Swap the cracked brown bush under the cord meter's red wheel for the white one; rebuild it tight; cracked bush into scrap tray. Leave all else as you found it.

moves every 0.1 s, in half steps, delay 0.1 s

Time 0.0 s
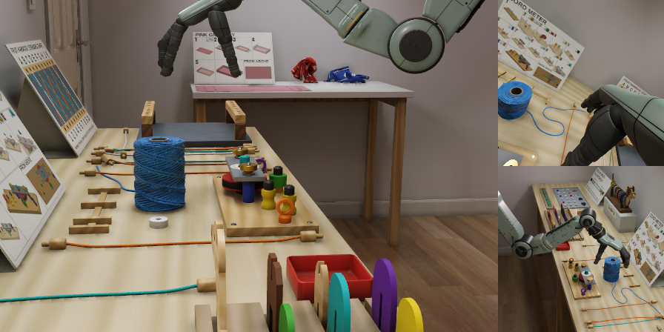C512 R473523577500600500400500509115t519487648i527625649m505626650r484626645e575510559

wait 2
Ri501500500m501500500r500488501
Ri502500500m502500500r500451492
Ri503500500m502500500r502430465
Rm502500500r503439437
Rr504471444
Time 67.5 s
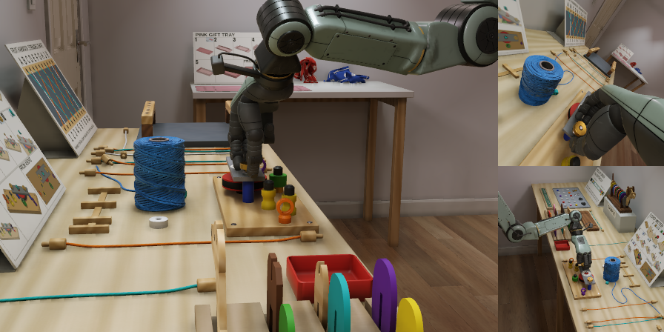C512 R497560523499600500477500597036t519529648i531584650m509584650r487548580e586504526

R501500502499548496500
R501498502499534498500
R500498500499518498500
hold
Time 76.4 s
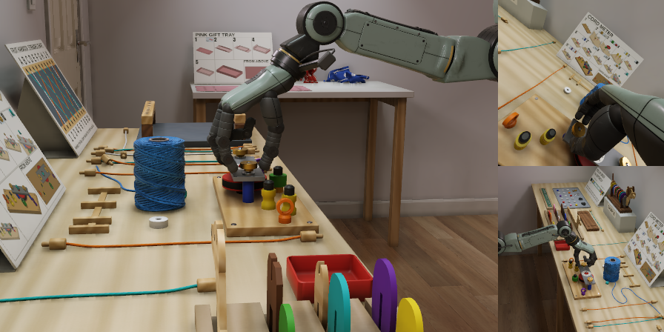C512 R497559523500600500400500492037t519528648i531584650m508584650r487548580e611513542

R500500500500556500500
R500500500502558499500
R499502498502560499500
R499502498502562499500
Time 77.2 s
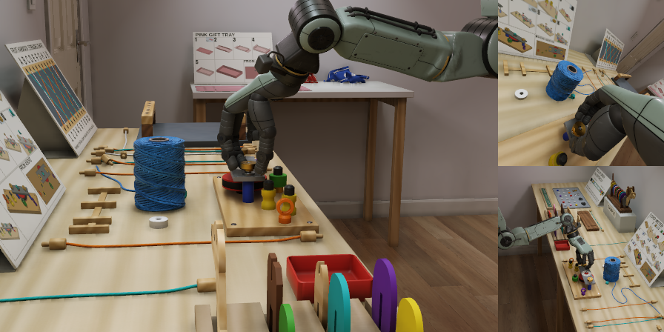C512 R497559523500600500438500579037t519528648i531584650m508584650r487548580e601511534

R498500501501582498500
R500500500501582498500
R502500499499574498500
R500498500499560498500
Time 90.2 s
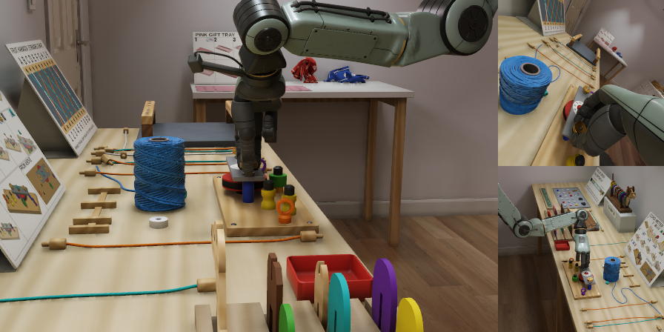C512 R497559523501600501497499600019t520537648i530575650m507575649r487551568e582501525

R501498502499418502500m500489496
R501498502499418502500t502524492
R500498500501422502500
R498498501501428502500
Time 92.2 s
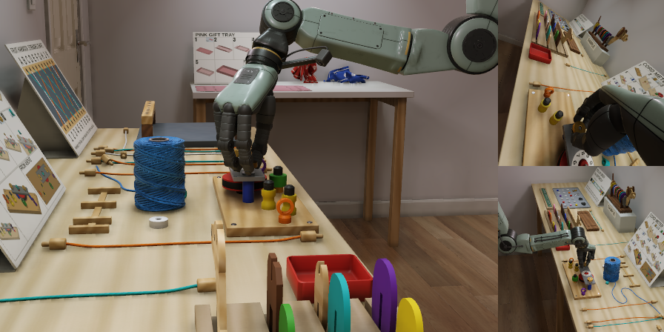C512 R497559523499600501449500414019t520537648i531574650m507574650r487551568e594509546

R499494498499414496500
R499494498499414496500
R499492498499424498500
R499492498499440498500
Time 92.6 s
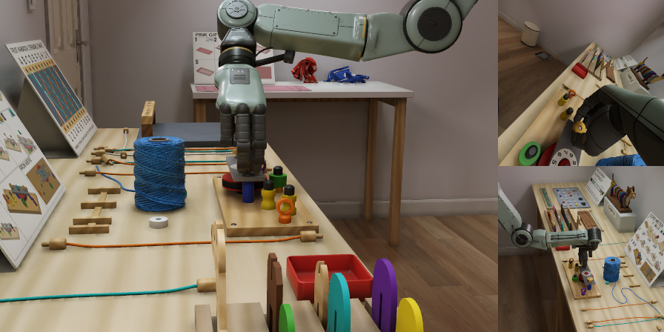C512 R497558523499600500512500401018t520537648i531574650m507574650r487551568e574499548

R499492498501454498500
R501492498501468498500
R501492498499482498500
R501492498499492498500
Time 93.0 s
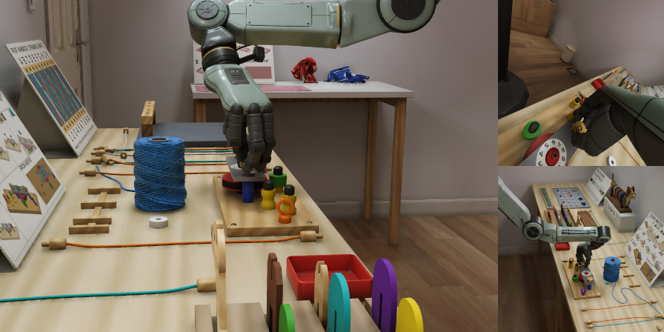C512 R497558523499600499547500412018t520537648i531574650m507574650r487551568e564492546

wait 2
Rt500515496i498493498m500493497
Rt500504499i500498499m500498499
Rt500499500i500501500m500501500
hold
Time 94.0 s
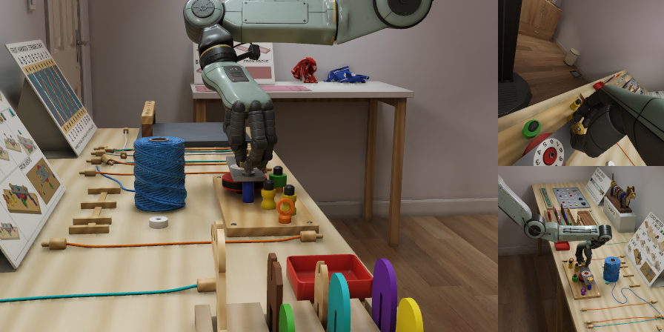C512 R497557523500600499550499414024t519533648i532576650m507576650r487551568e562490546

Rt500493500i499506500r500497507
Rt500496500i499504500m501504500r500497508
Rt500499500r500499507
Rt500501500r500500505
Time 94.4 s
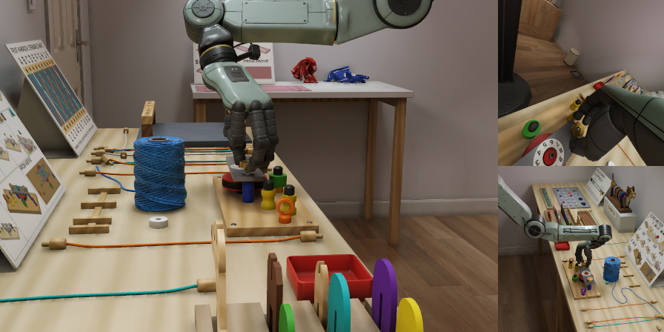C512 R497557523500600499550499414037t519527648i531583650m508584650r487548575e562490546

hold
Rr500500502
R500500500
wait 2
R500502500
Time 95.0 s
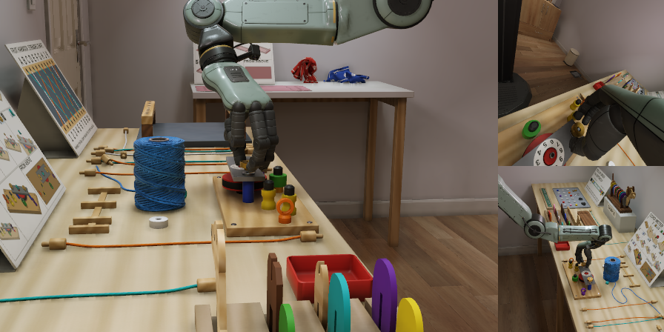C512 R497557523500600499550499414036t519528648i531583650m508584650r487548580e562490546

Re500488500
Re498478501
Re496470499
Re496470499
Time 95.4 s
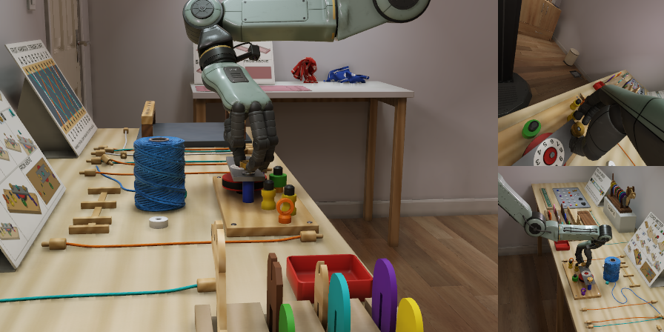C512 R497558523500600499550499414036t519528648i531583650m508584650r487548580e562488546

R500498500e496472501
hold
hold
hold
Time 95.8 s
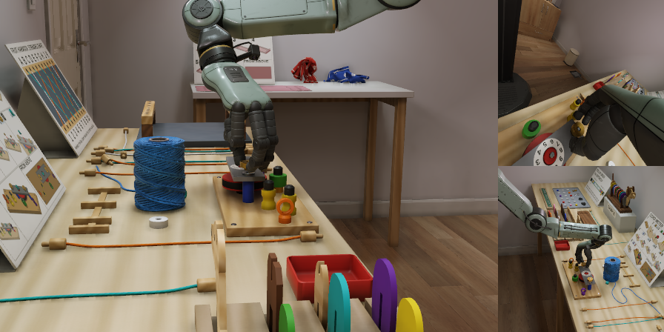C512 R497558523500600499550499414036t519528648i531583650m508584650r487548580e561482546

hold
R500500500500512500500
R500500500500528500500
R502500499500542500500
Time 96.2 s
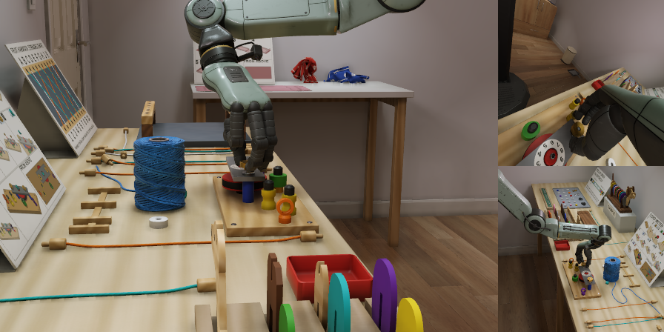C512 R497558523500600499544499410036t519528648i531583650m508584650r487548580e562483546

R501500502501554502500
R501502502501570502500
R500502500500582500500
R502500499500584500500
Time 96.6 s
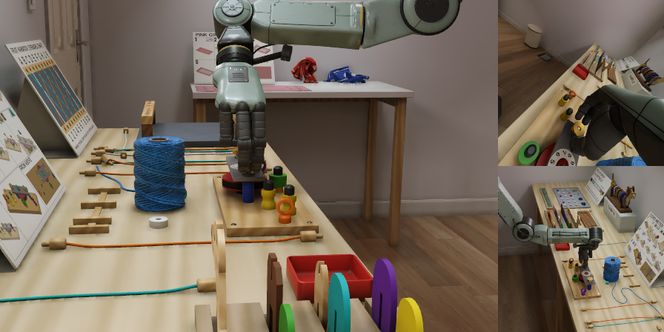C512 R497558523500600500498500400036t519528648i531583650m508584650r487548580e575493548

R500500500501580502500
R500502500499576502500
R500502500501572502500
R500502500501568502500
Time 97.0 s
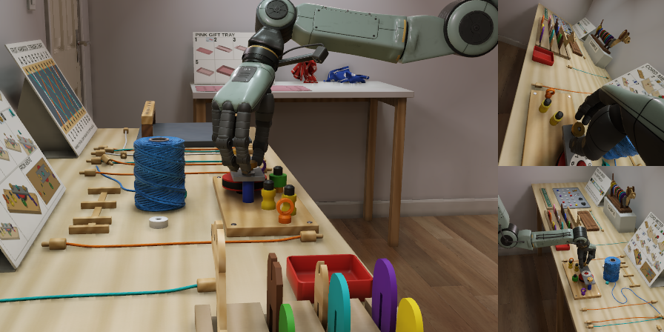C512 R497558523500600500441500419036t519528648i531583650m508584650r487548580e594502546

R500500500501564502500
R500500500501560502500
R499502498501556502500
R499502498502556501500
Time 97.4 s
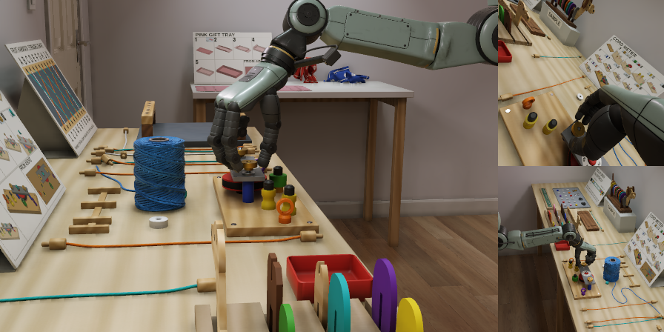C512 R497558523500600499410500456036t519528648i531583650m508584650r487548580e607506544

R500500500502556501500
R500500500502554501500
R500502500502552499500
R500502500500554500500
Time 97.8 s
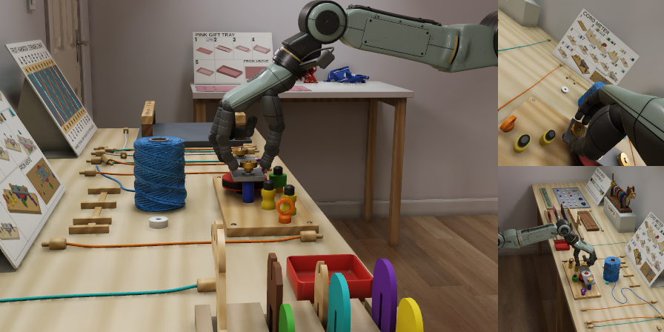C512 R497558523500600500400500497036t519528648i531583650m508584650r487548580e612507542

R499500498500556500500
R499500498502556499500
R500500500502556499500
R500502500502560499500
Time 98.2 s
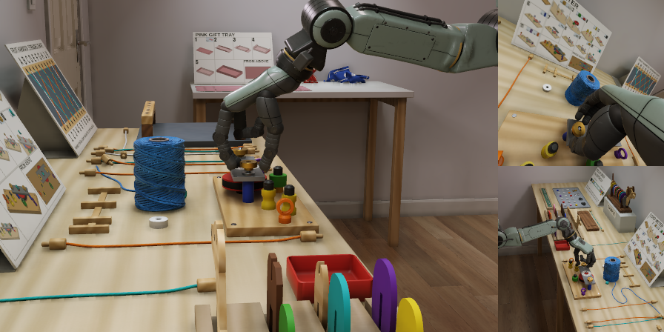C512 R497558523500600500406500535036t519528648i531583650m508584650r487548580e610506539

R498502501502566499500
R498500499501570498500
R499500498501574498500
R499502498501578498500
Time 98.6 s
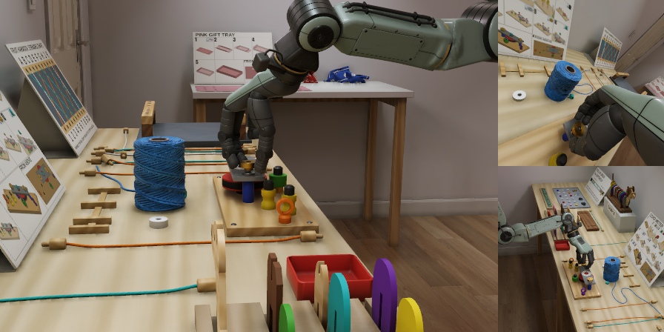C512 R497558523500600500440500580036t519528648i531583650m508584650r487548580e601504534

R500502500499580498500
R500498500499582498500
R500498500501582498500
R500500500501580496500
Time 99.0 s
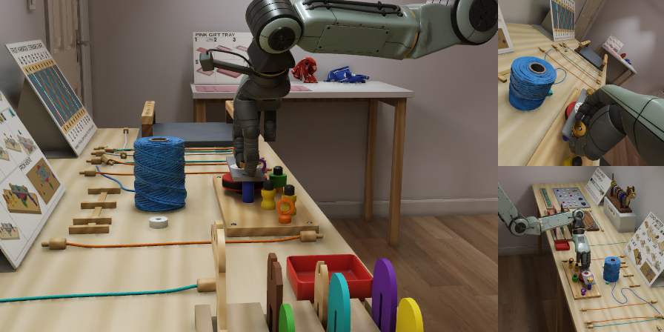C512 R497558523499600500499500600036t519528648i531583650m508584650r487548580e585496526

R500500500499576496500
R500498500499570498500
R500498500499562498500
R502498499497550497500
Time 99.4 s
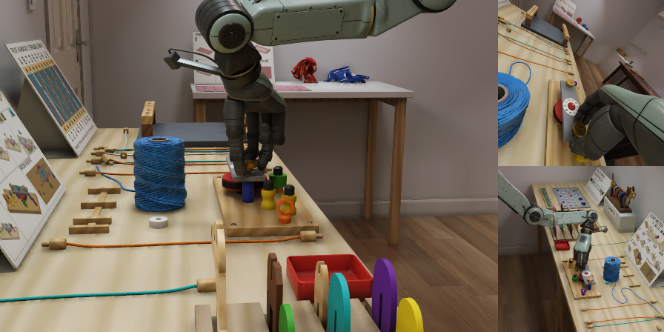C512 R497559523500600501553499585036t519528648i531583650m508584650r487548580e566484522

R500498500498536499500e455452502
R500498500499520498500
hold
hold
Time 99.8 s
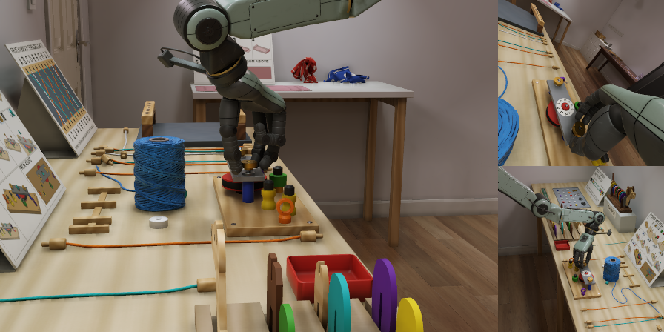C512 R498559523501600501571499571036t519528648i531583650m508584650r487548580e557474522

Rm500499500
Rt500504500i500496500m500495500
Rt500508500i500493500m500492500
Rt500510500i500490500m500495500
Rt500504500i500496500m500495500
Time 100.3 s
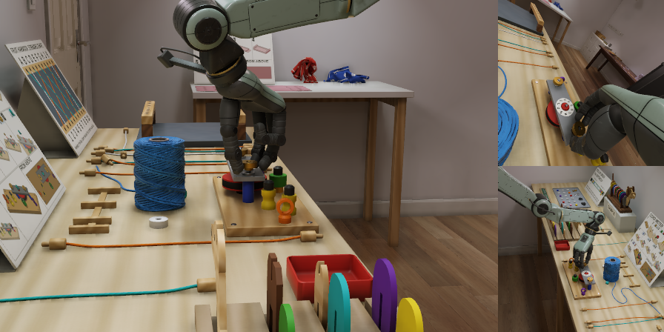C512 R498559523501600500571499571029t519531648i531580650m508579650r487548580e556474522

Rt500501500m500499500
Rt501510497i499496499m499494498r500500498
Rt502520494i499491497m499491496r500500496
Rt503525491i498489496m499489495
Rt502524492r500500496
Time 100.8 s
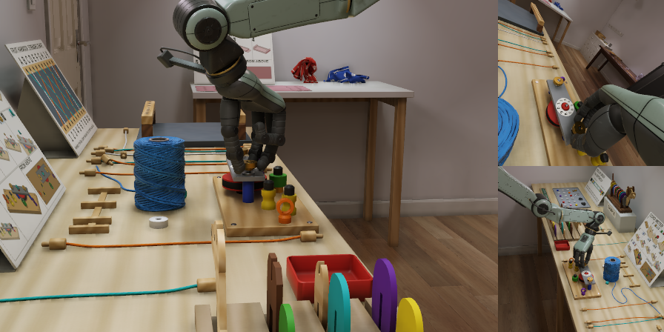C512 R497559523501600500571499571021t520535648i531575650m508575650r487548578e556474522

Rt502525492i498489497m500488496r500500497
Rr500500497
Rr500501497
Rr500501497
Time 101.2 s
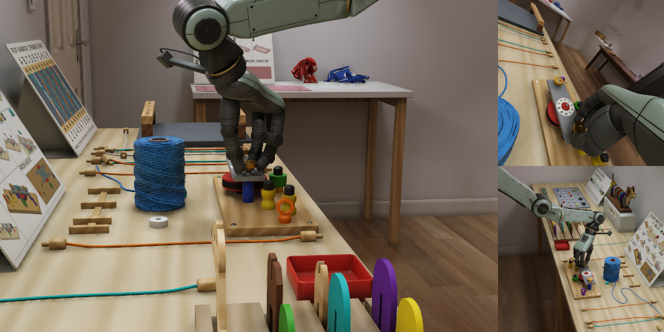C512 R497559523501600500571499571020t520535648i530574650m508575650r487548574e556473522

R501500502500490500500
R501500502500476500500t501525492m499489495r500501497
R500500500500462500500
R502500499500450500500
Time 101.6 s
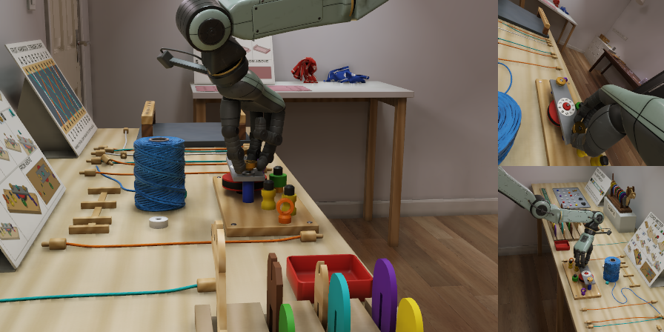C512 R497559523501600500564499577020t520535648i530574650m508575650r487549570e559476522

R502500499499436502500r500502498
R500500500499426502500
R502500499501420502500
R500500500501418502500
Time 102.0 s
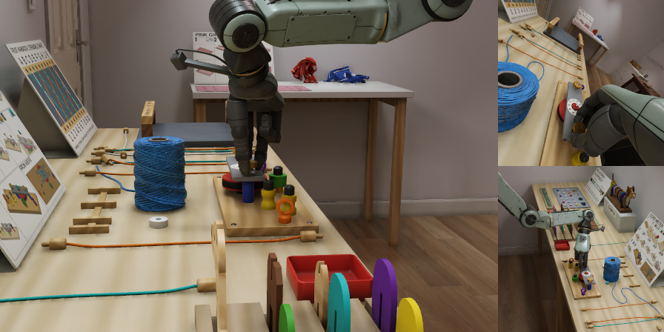C512 R497558523501600500522500597020t520535648i530574650m508575650r487552567e574489523

R500498500501418502500
R500498500501418502500
R500498500501416502500
R500498500501420502500
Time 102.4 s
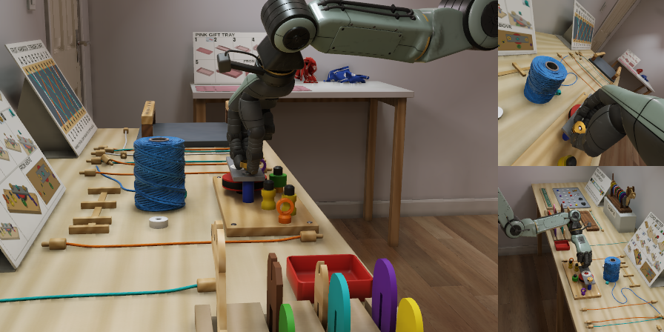C512 R497558523501600500461500592020t520536648i530574650m508575650r487552567e592500529

R500498500499426502500
R500498500498430501500
R500496500499436502500
R500498500499440502500
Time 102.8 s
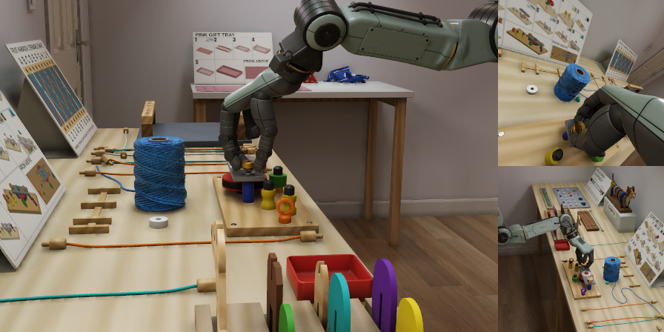C512 R497558523501600501417500555020t519536648i530574650m508575650r487552567e606505537

R500498500498442501500t501524492m500488495
R498498501498444501500
R500498500499446502500
R500498500499446502500
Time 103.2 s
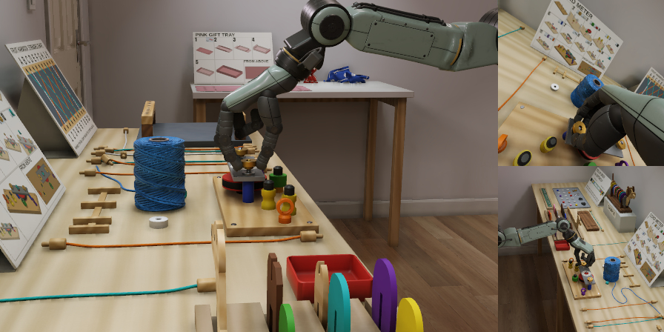C512 R497558523501600501402501519020t519536648i530574650m508575650r487552567e611506541

R498498501498446501500
R498498501498446501500
R498498501498446501500
R498498501498444501500
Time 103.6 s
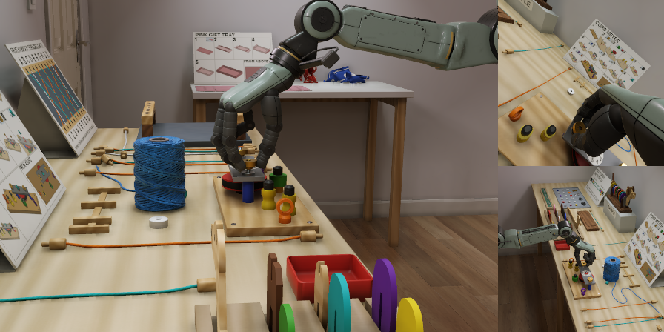C512 R497558523500600501404500472020t518536648i530574650m508576650r487552567e611506543

R498498501500442500500
R498498501499440498500
R500498500498438499500
R498498501498432499500
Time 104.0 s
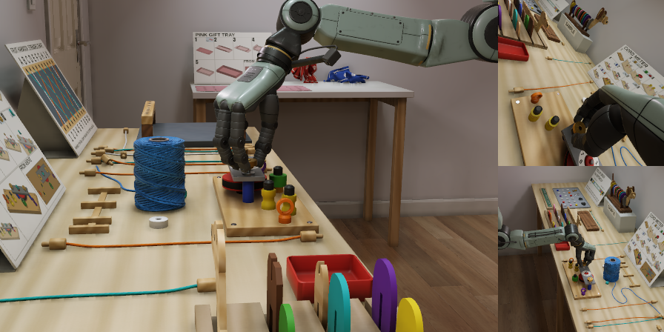C512 R497558523499600501426500433020t518536648i530574650m508576650r487552567e602504545

R498498501499428498500
R498498501499424498500
R498498501499418498500
R498496501499416498500
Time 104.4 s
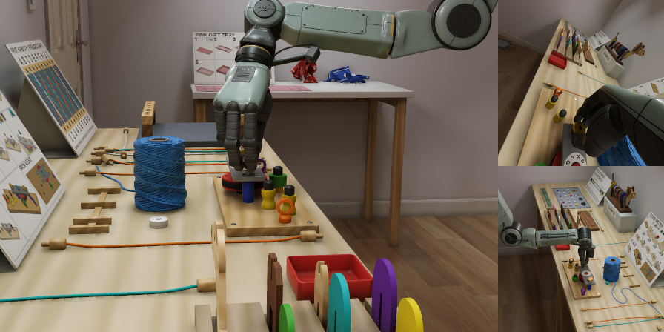C512 R497558523499600500473500404020t518536648i530574650m508576650r487552567e587498547

R498496501499418498500
R500496500499420498500
R499496498499428498500
R498496499501438498500
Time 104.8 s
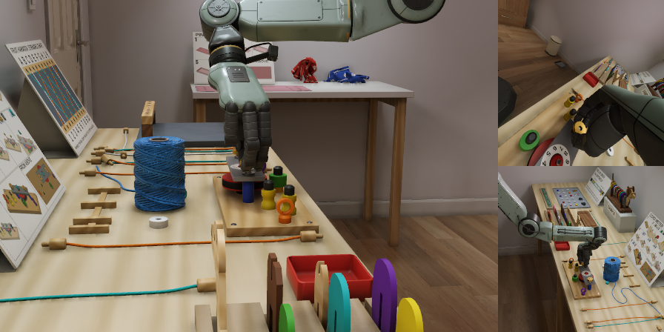C512 R497558523499600499535499406020t518536648i530574650m508576650r487552567e567486547

R500496500502450499500t503523493m499487494
R500496500502464499500
R499498498502478499500
hold
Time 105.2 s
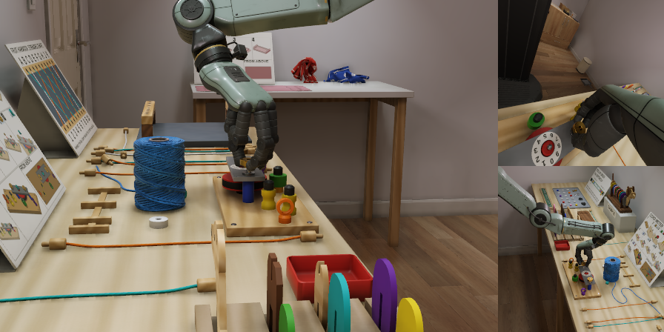C512 R497557523500600499568500427020t518536648i530574650m508575650r487552567e555476543

hold
R500494500
R500488500
R499488498
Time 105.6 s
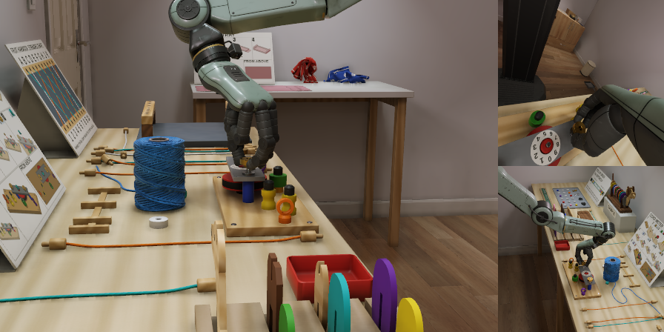C512 R497557523500600500571500430020t519536648i530574650m507575649r487552567e554475543

R499488498
R500488500
R500490500
R499492496500506500500
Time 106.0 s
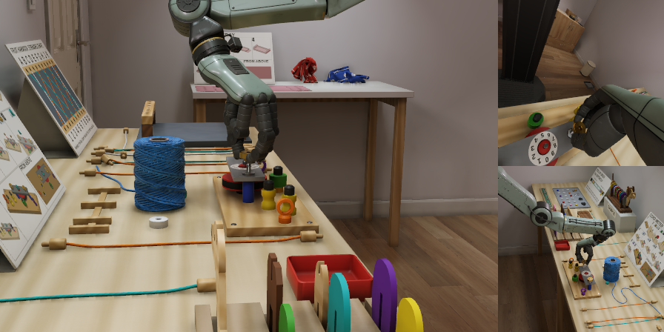C512 R497554523500600500571500430020t519536648i530574650m507575649r487552567e555476543

R500494492500512500500
R499496490499514498500
R498496486500518500500
R497496482500522500500
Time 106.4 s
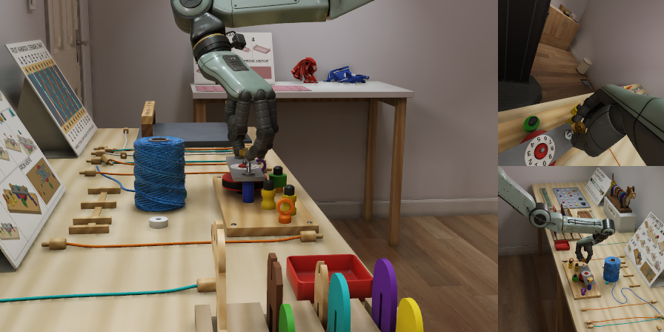C512 R497553521500600500566499425020t519536648i530574650m507575649r487552567e556477543

R498496480500526500500
R497494476498530501500
R499494473498532501500
R498494469500534500500
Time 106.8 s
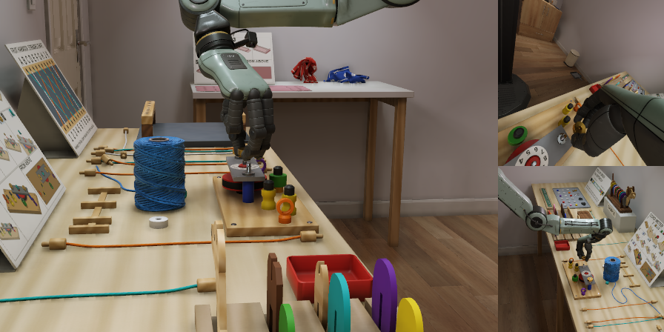C512 R496552516500600500549500413019t519536648i530574650m507575649r487552567e561482543

R497498466500534500500
R495504460498534501500
R496504455498534501500
R496504455501534502500
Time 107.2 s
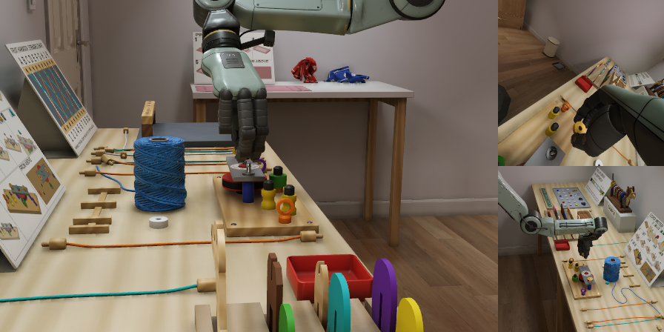C512 R495551509500600499524499403019t519536648i530574650m507575649r487552567e568487541

R498506457501534502500
R498506455498534501500
R498506455498534501500
R498506455501534502500
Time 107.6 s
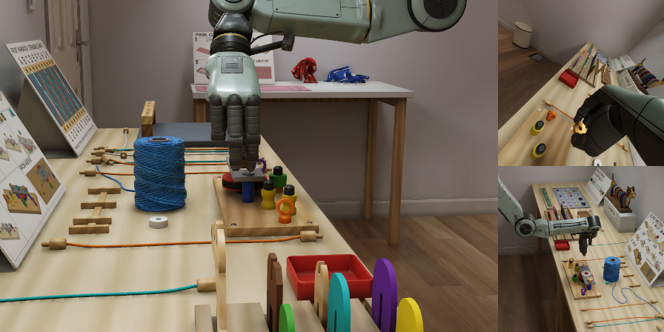C512 R494552499500600500498500400019t519536648i530574650m507575649r487552567e575492539

R496506457501532502500
R496506457499532502500
R496504455499534502500
R498506455500534500500
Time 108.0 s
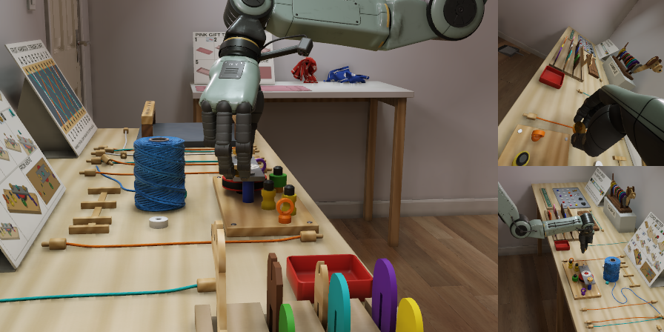C512 R493554489500600500472500404019t519536648i530574650m507575649r487552567e581495535

R497504453500534500500
R497506453501534502500
R495506454499534502500
R495510452499534502500
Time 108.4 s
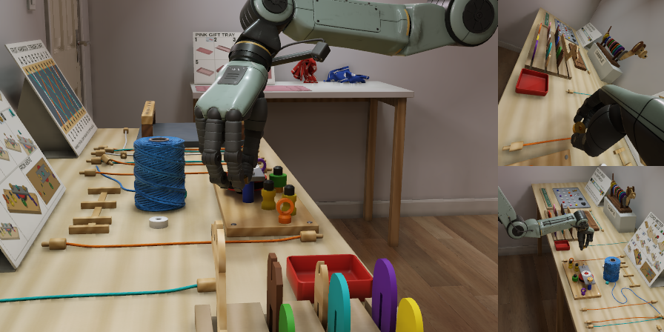C512 R493555479500600500448500415019t519536648i530574650m507575649r487552567e587497532

R498518449501532502500
R500526446500532500500
R498530442500532500500
R500532442501532502500
